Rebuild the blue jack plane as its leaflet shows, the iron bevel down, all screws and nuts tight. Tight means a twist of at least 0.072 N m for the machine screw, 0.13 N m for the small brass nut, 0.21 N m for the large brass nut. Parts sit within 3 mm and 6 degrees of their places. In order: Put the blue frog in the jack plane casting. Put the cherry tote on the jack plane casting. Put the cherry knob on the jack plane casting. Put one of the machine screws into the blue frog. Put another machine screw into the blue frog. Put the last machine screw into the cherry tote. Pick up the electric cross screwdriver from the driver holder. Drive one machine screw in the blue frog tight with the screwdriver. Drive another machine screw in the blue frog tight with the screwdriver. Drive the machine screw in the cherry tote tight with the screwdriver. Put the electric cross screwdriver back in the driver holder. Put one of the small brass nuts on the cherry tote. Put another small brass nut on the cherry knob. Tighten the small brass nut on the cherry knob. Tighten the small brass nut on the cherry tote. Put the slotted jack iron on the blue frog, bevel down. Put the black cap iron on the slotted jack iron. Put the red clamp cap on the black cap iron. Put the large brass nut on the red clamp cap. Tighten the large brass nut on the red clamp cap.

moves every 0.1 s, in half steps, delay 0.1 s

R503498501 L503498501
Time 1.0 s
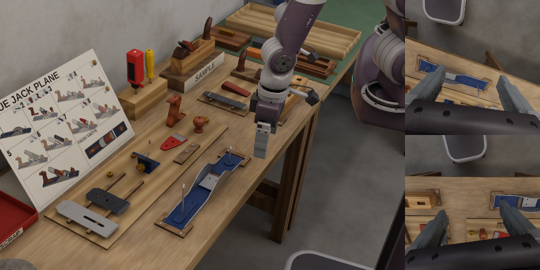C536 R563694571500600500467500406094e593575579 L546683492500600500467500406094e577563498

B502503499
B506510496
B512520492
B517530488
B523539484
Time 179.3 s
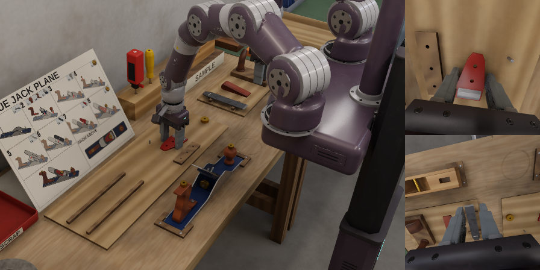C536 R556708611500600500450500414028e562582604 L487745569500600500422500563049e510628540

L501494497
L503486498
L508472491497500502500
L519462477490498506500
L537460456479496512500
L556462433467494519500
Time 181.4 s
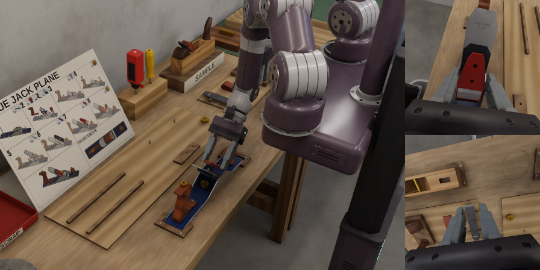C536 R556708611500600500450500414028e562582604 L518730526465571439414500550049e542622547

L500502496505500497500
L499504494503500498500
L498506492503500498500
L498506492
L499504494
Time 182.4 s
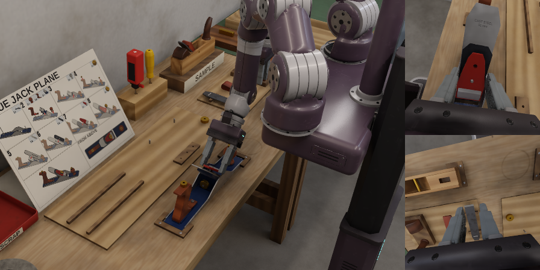C536 R556708611500600500450500414028e562582604 L517732525466573441414500550049e541622546

L498506492503500501500
L498504492
L499500494500500500500
hold
hold
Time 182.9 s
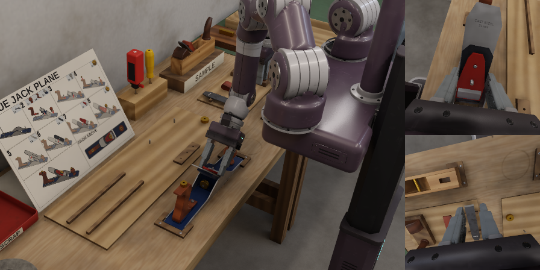C536 R556708611500600500450500414028e561582605 L517733524466574441414500550049e540623546

L500500496501498502500
L500500496502496503500
L500502496503496505500
L500502496503496505500
L500502496502498503500
L500502496500500500500
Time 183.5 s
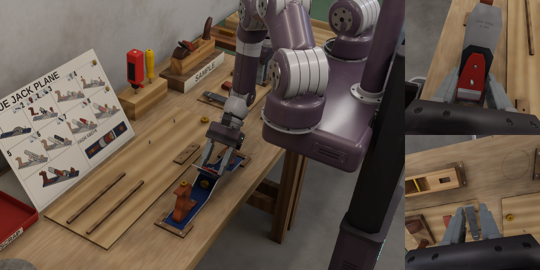C536 R556709611500600500450500414028e561582605 L517733524466573441413499549050e540623546

L498502497501504497500
L498502497501504497500
L500502496500502500500
L500502496500500500500
L500502496501498502500
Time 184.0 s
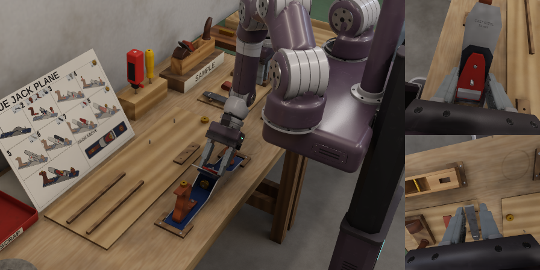C536 R556708611500600500450500414028e561582605 L517733524466574442414500550049e540623546

hold
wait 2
L500502496502496503500
L500502496504494507500
L500502496505492509500
L498502497506494506500
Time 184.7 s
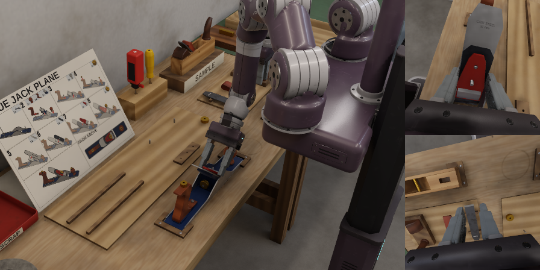C536 R556708611500600500450500414028e561582605 L517733524466573441412498548049e540623546

L498504497505494504500
L498504497502498503500
L498504497500502500500
L498504497501504497500
L498504497501506497500
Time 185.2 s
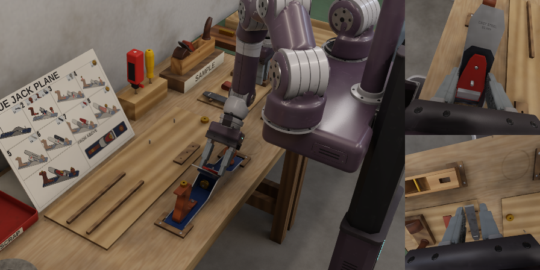C536 R556708611500600500450500414028e561582605 L517733523466573441412498547049e540623546

L498504497498506497500
L496504498497506495500
hold
hold
L496504498502502499500
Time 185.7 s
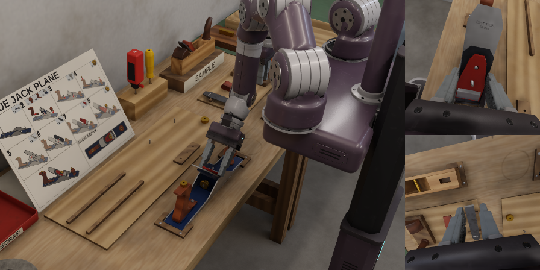C536 R556708610500600500450500414028e561582605 L517733523466573441413500550049e540623546

L496504498503500501500
hold
hold
L499498503506498499500
L502494508509496500500
L505490513509496500500
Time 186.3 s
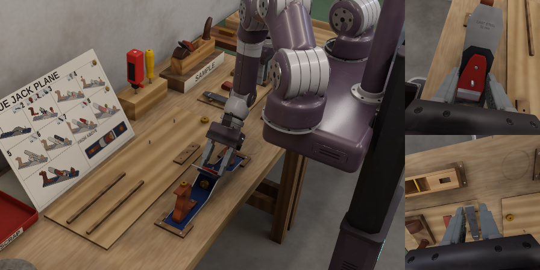C536 R556708611500600500450500414028e561582605 L517733523466574442413498549049e540622546

L508488514509498500500
L506492510
hold
hold
hold
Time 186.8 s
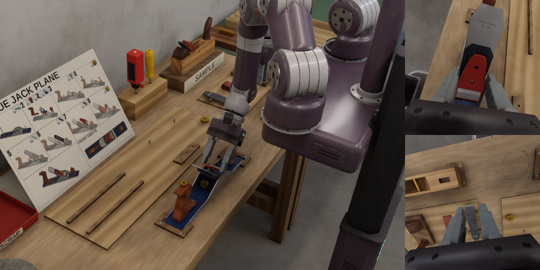C536 R556708610500600500450500414028e562582605 L518731525467577445412496547049e540619545

L503500505
L501504506
L500506504
L499510503503500498500
L498512501
L498512501
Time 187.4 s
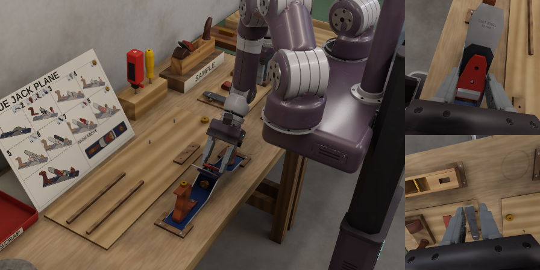C536 R556708610500600500450500414028e561582605 L518732525467576444412497547049e540620545

hold
hold
L502508503500500500500
L501508502495500503500
L501506502494500506500
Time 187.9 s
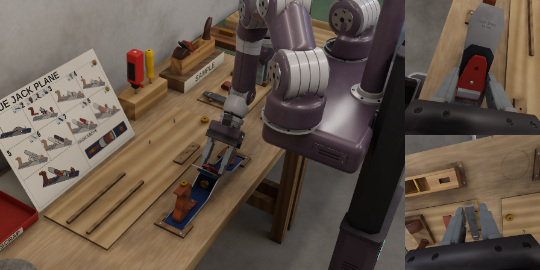C536 R556708610500600500450500414028e561582605 L517733524467575443412497547049e540621546

L502506503494500506500
hold
hold
hold
L501510502
L500514500502500499500
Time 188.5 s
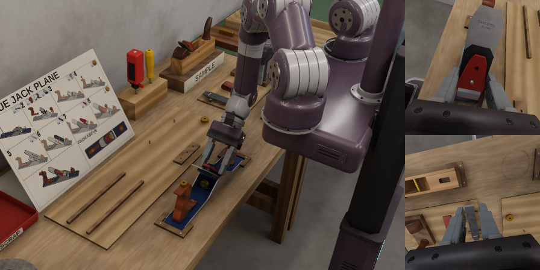C536 R556708610500600500450500414028e561582605 L517733524464570439412496547049e541624547

L499516498
L498516497
L498516497
L498516497
hold
hold
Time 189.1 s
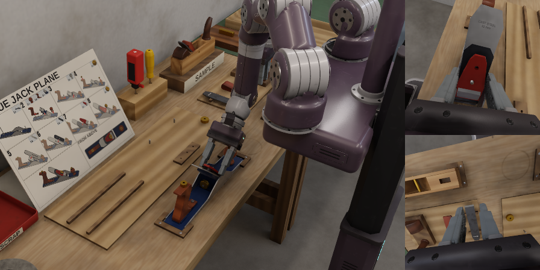C536 R556708611500600500450500414028e561582605 L517733524464570438412496547049e541625547

L498516497504498500500
L498516497505496502500
L498516497506496503500
L498516497507494505500
hold
hold
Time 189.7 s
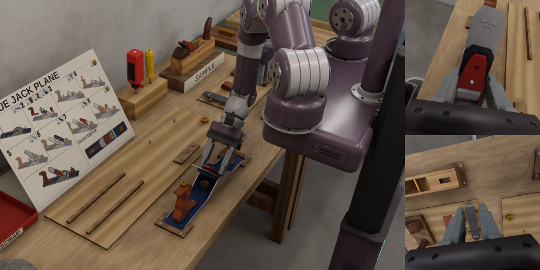C536 R556708611500600500450500414028e561582605 L517733524465570438411495545049e541625547

L498516497506500503500
L498516497505502502500
L498516497504504500500
L498516497503504501500
L498516497504502502500
L498516497506500503500
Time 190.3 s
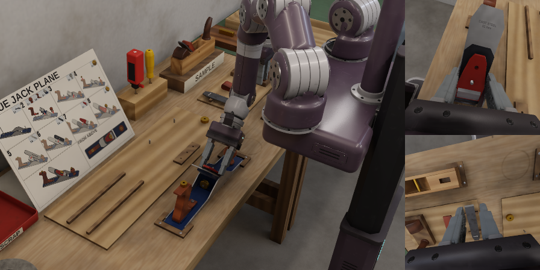C536 R556708611500600500450500414028e561582605 L517733524466570438411497545049e540625547

hold
hold
L498516497506498506500
hold
L498516497508496507500
L498518497509494508500
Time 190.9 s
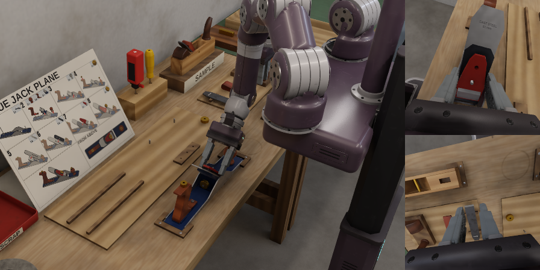C536 R556708611500600500450500414028e561582605 L517733524465570437411496545049e541625547

L498518497509492508500
L496518498509492508500
hold
hold
L496520498507498505500
L496520498506502503500
